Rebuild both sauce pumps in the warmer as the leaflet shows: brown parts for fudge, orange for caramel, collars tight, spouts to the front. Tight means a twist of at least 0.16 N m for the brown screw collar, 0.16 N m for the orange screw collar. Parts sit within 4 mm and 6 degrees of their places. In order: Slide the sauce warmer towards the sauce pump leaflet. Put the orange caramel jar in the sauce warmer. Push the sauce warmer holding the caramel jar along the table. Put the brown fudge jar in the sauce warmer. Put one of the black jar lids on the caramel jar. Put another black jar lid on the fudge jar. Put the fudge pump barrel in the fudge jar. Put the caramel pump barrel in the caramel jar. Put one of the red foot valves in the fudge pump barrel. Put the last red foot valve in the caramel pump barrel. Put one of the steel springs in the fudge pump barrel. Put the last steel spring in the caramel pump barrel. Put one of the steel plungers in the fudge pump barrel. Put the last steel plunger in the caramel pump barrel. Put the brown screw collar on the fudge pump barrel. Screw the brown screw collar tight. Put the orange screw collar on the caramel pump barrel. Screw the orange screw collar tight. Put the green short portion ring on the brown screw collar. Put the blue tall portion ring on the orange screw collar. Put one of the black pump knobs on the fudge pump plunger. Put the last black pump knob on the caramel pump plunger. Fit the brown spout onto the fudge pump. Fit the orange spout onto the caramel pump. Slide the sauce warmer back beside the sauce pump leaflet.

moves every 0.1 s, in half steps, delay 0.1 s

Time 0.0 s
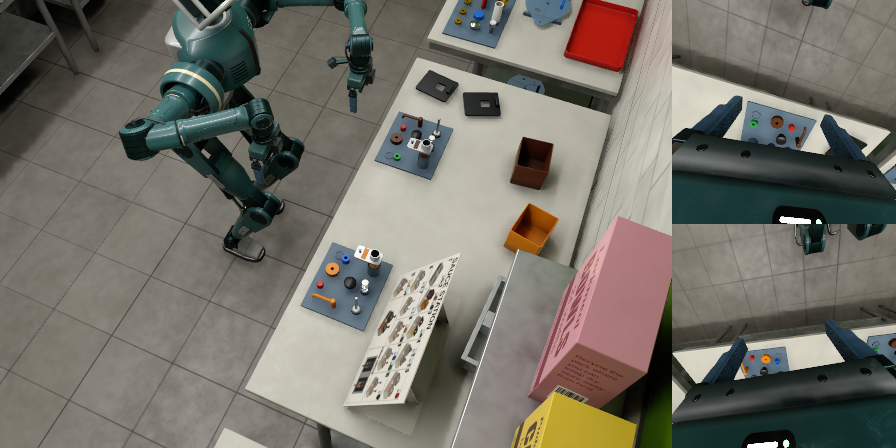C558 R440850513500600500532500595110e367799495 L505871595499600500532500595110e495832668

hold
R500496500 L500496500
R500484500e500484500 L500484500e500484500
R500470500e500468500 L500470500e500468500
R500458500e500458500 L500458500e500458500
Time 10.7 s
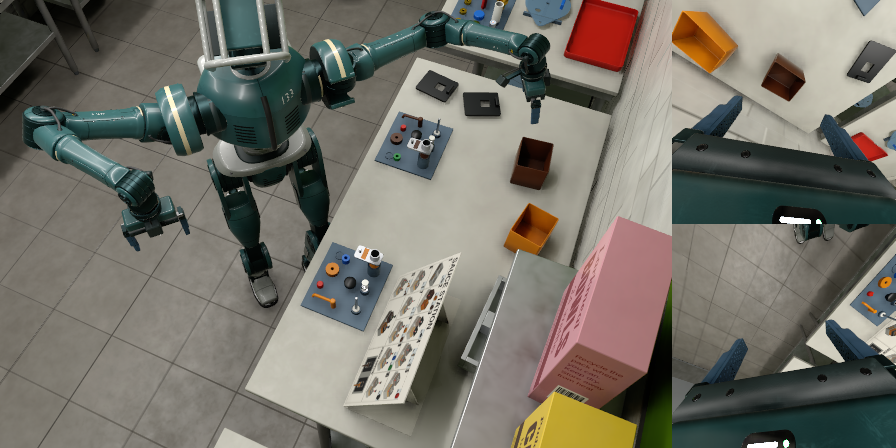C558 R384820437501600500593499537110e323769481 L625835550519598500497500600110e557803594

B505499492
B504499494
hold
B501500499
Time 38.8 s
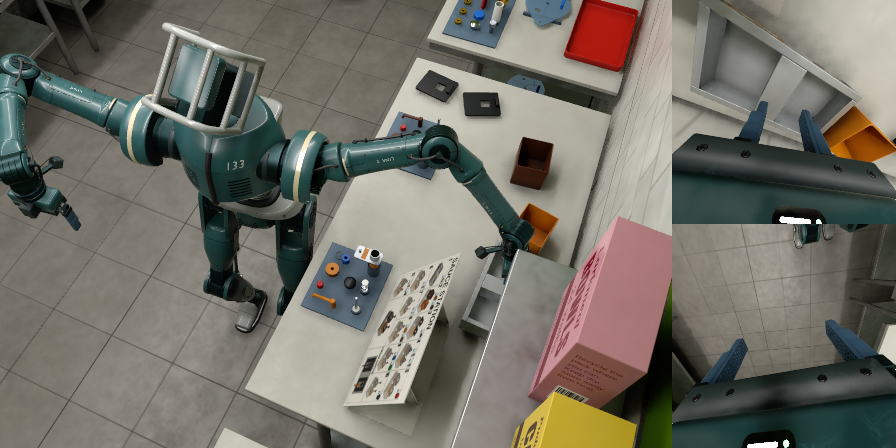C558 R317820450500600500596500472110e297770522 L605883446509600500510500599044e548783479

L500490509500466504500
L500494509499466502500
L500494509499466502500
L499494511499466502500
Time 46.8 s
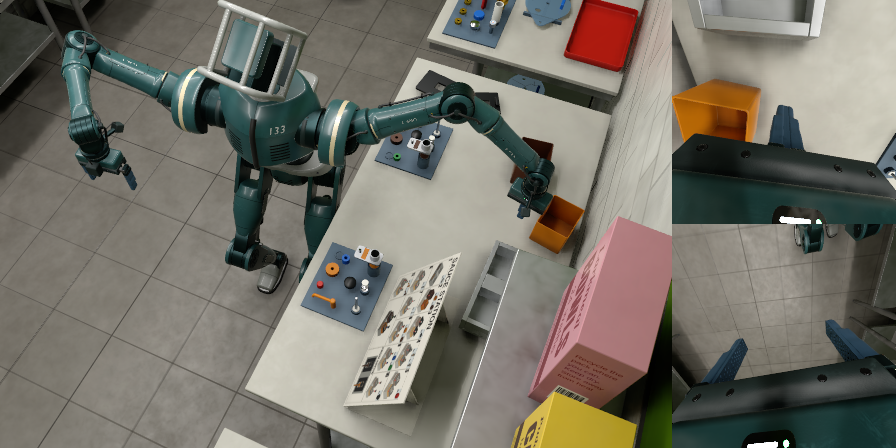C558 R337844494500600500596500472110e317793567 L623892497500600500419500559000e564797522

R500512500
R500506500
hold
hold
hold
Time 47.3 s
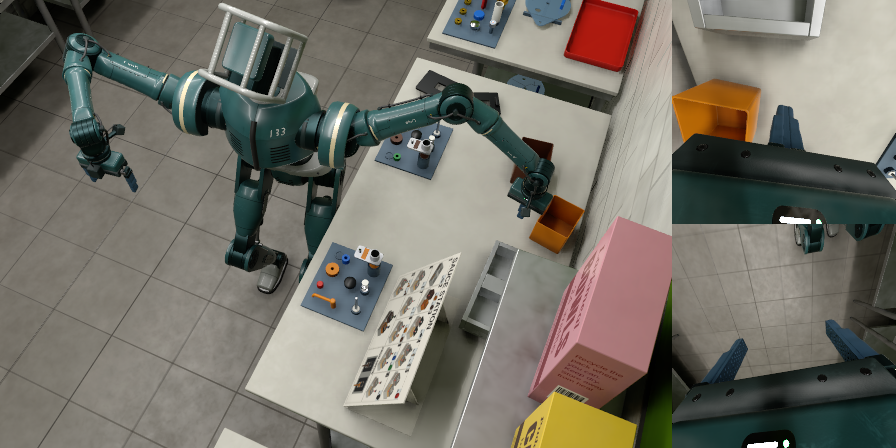C558 R337845494500600500596500472110e317795567 L623892497499600500419500559000e564798523

L508496502500500500536
L520492505
L535490506500498500500
L547490508
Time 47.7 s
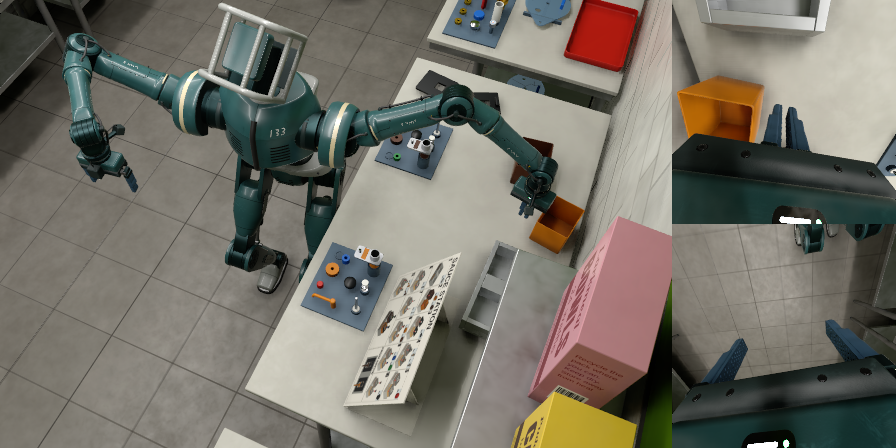C558 R337845494500600500596499472110e317795567 L627890497499600500419500559016e566801522

L555496510
L555502510
L544504507
L528502503
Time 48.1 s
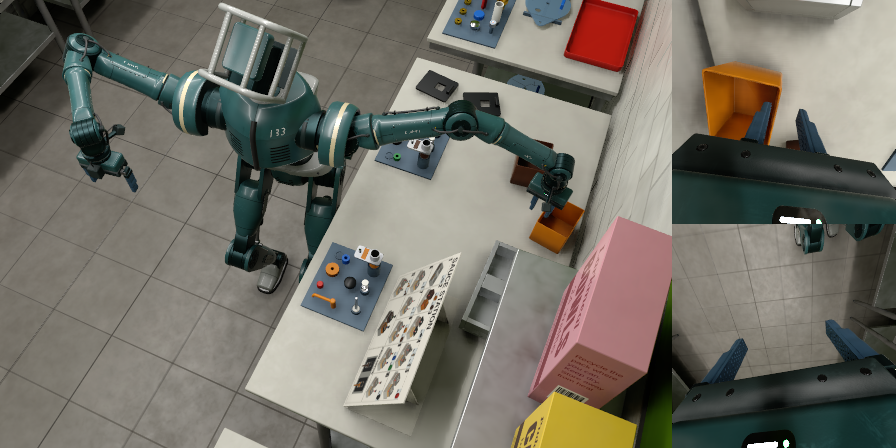C558 R337845494500600500596499472110e317795567 L639890499499600500419499558036e569813518

hold
hold
hold
L502502501
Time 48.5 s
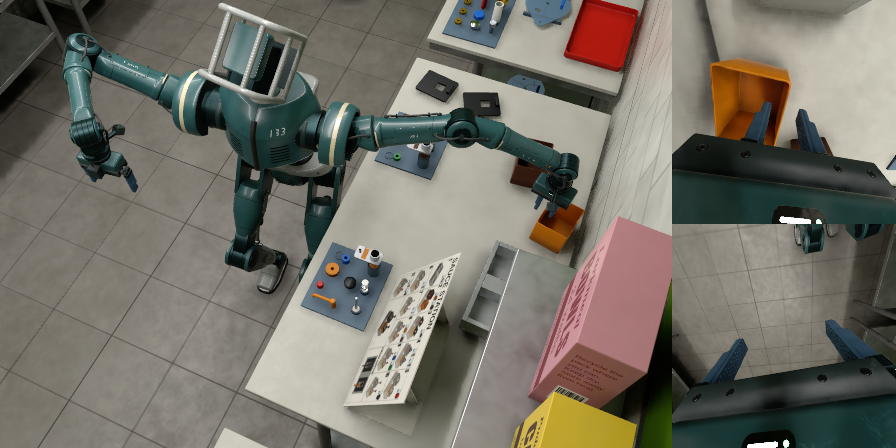C558 R337845494500600500596499472110e317795567 L640890500499600500419500559036e570815517

L502506501
L500510500498500499500
L500512500
L500510500
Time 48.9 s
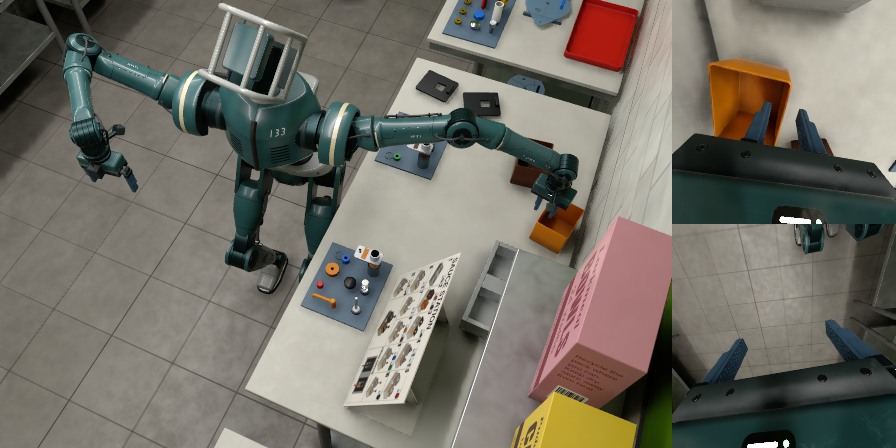C558 R337845494500600500596499472110e317795567 L640892500500600499419500558036e570816517

L500510500
L500512500
L500512500
L500512500
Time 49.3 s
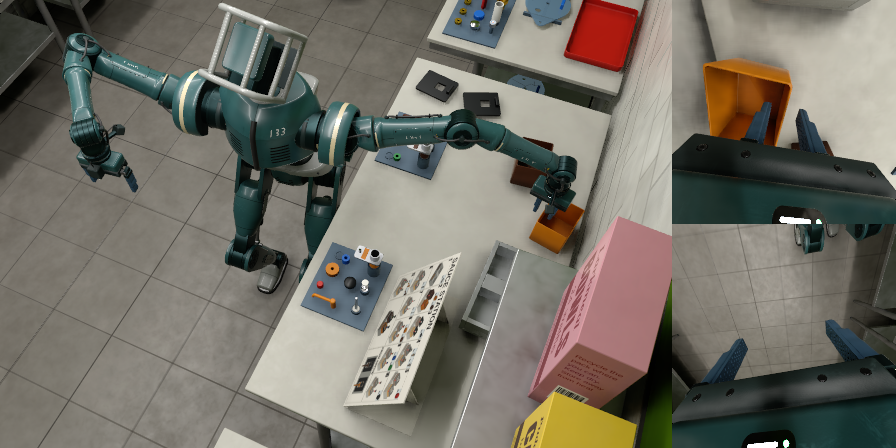C558 R337845494500600500596500472110e317795567 L640894500500600499419500558036e570817517

L500510500
L500510500
L500510500
L500512500
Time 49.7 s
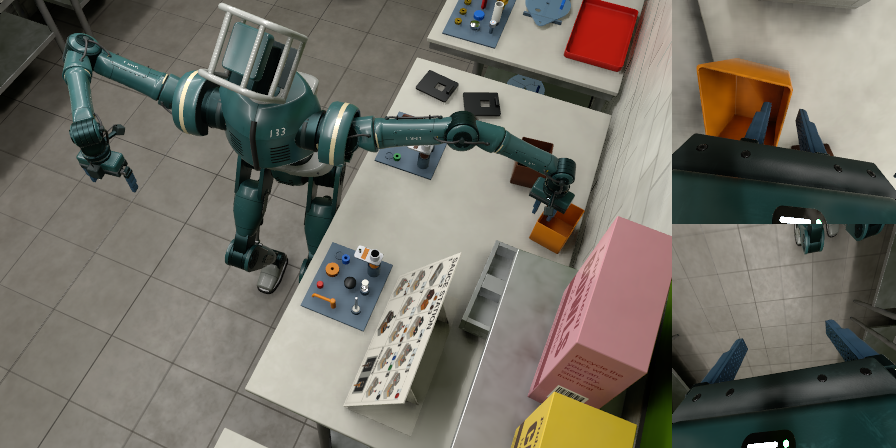C558 R337845494500600500596500472110e317795567 L640897500500600499419500558036e570818517

L500512500
L500510500
L502510501
L502510501
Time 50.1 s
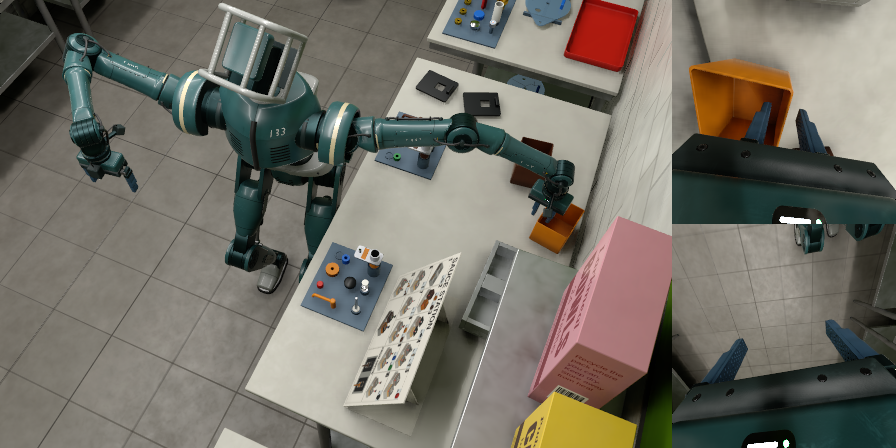C558 R337845494500600500596499472110e317795567 L640899500500600499419500558036e571820516

hold
hold
hold
L500500500500498500464
hold
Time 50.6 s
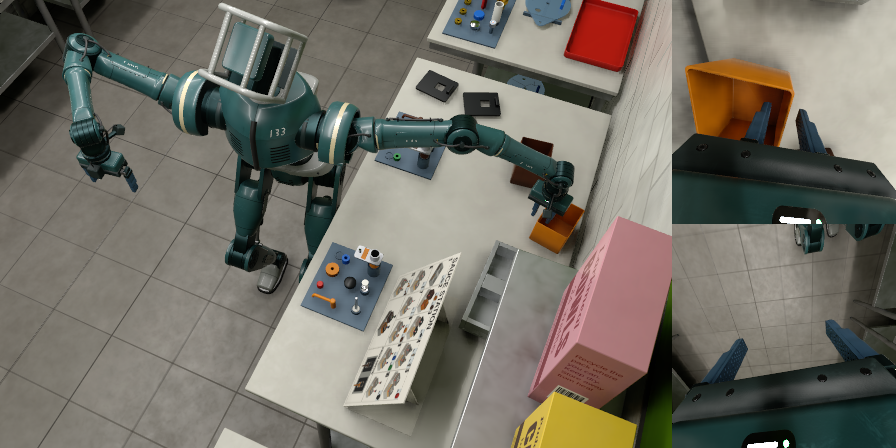C558 R337845494500600500596499472110e317795567 L640900500500600499419500558036e571821516

hold
hold
hold
hold
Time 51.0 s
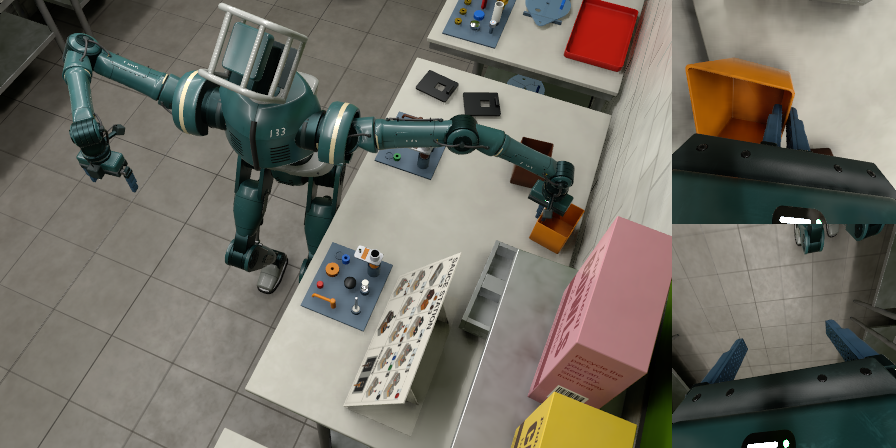C558 R337845494500600500596500472110e317795567 L640900500500600499418500558003e571821516

hold
hold
L497488501
L493474501
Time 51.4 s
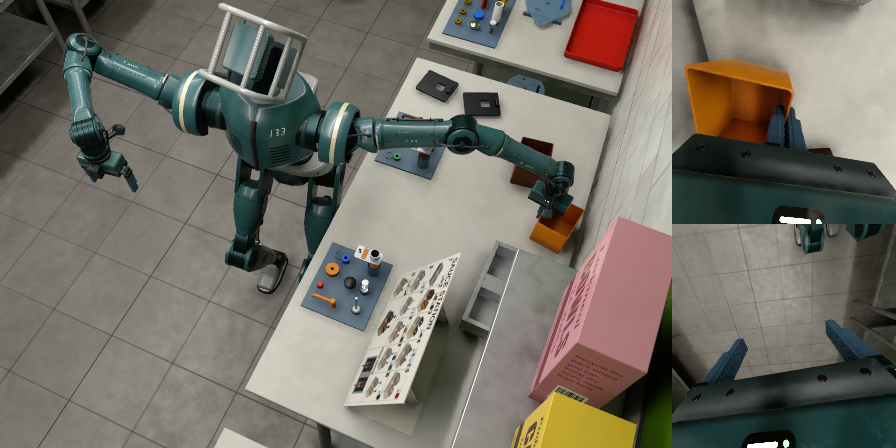C558 R337845494500600500596500472110e317795567 L640899500499600499418500558002e571820516

L487450500501502498500
L479432492500504500500
L466426483500510500500
L455432473500514500500
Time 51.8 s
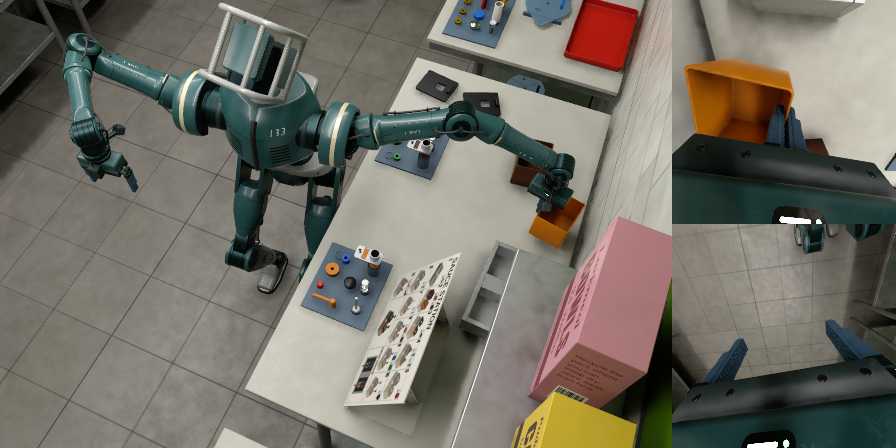C558 R337845494500600500596500472110e317795567 L635886498500600500421500561002e568806520

L459450466500520500500
L469472464499528502500
L475488465499532502500
L478494464500532500500
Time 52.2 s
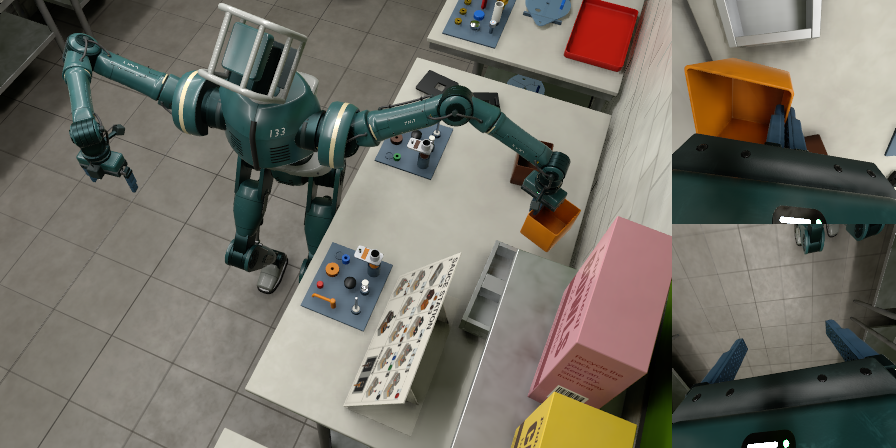C558 R337845494500600500596500472110e317795567 L628879490500600500434500576002e564798521

L479498462498532499500
L479500462498534499500
L479500462500534500500
L478500460500532500500
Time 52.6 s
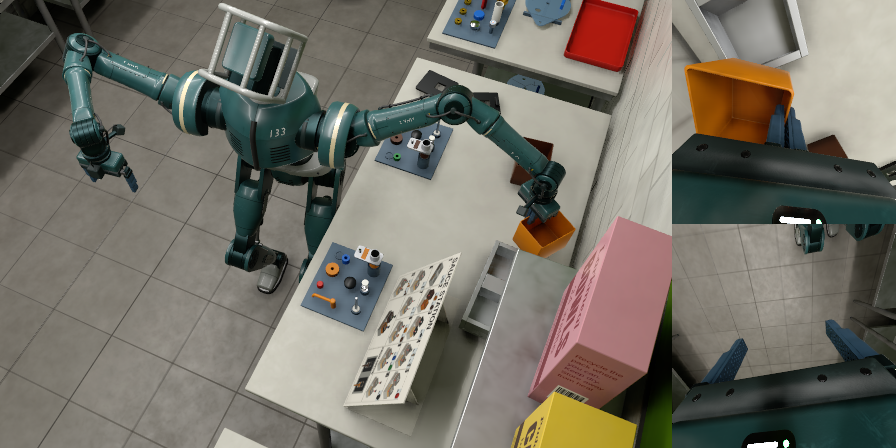C558 R337845494500600500596500472110e317795567 L623879482500600500456500590002e563796520

L479500458500532500500
L480498456500534500500
L479498458498534499500
L477498461498534499500
